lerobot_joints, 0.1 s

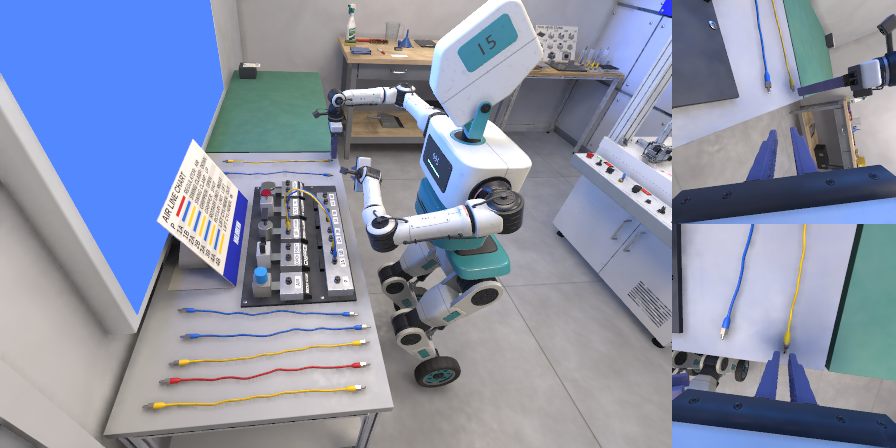R joints 94 86 -93 97 -89 91 12, 388 -508 40, -1 0 -100, -1 -100 0, 16. L joints 70 -6 -93 91 -128 30 104, 321 -335 50, 3 -87 -49, -9 -49 87, 24. Torso joints 269. Base. Camera 587 862 816, -13 -75 -65, -99 12 6
{"right_j1.pos": 93.7, "right_j2.pos": 85.9, "right_j3.pos": -93.1, "right_j4.pos": 97.3, "right_j5.pos": -89.4, "right_j6.pos": 90.9, "right_j7.pos": 12.0, "right_grip.pos": 12, "left_j1.pos": 69.6, "left_j2.pos": -5.9, "left_j3.pos": -93.1, "left_j4.pos": 91.5, "left_j5.pos": -127.7, "left_j6.pos": 30.5, "left_j7.pos": 104.0, "left_grip.pos": 19, "t1.pos": 269.2, "forward.pos": 0.0, "left.pos": 0.0, "turn_left.pos": 0.0}

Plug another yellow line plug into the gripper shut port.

{"right_j1.pos": 90.8, "right_j2.pos": 86.1, "right_j3.pos": -94.5, "right_j4.pos": 97.6, "right_j5.pos": -90.6, "right_j6.pos": 86.4, "right_j7.pos": 12.2, "right_grip.pos": 0, "left_j1.pos": 69.6, "left_j2.pos": -5.9, "left_j3.pos": -93.1, "left_j4.pos": 91.5, "left_j5.pos": -127.7, "left_j6.pos": 30.5, "left_j7.pos": 104.0, "left_grip.pos": 19, "t1.pos": 269.3, "forward.pos": 0.0, "left.pos": -0.1, "turn_left.pos": 0.0}
